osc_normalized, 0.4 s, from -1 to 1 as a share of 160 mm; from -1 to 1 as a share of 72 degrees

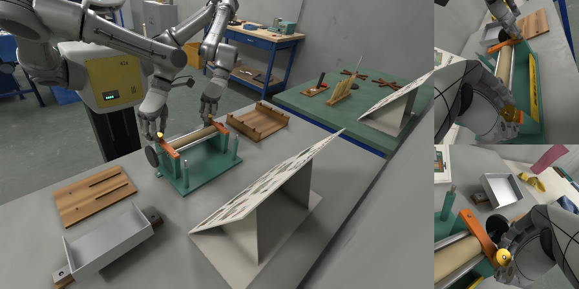R 539 -40 132, -1 0 -100, 43 -90 0, 25, tips 15 26 134, 26 68 136, 7 67 135, -11 43 71. L 540 179 129, -1 0 -100, -44 90 1, 25, tips 15 -26 134, 26 -66 136, 7 -69 136, -11 -43 71. Base. Camera 1074 -295 554, -55 56 -62, 67 74 7

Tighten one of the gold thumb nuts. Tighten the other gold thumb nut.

[0.003, 0.004, -0.006, 0.000, 0.001, -0.308, 0.88, 0.010, 0.101, -0.024, -0.006, -0.067, -0.016, -0.006, -0.022, -0.016, 0.000, 0.000, -0.019, -0.001, 0.003, -0.004, 0.002, 0.004, -0.309, 0.87, 0.011, -0.100, -0.026, -0.003, 0.028, -0.016, -0.005, 0.043, -0.017, 0.000, 0.000, -0.019, 0.001, 0.002, 0.000]
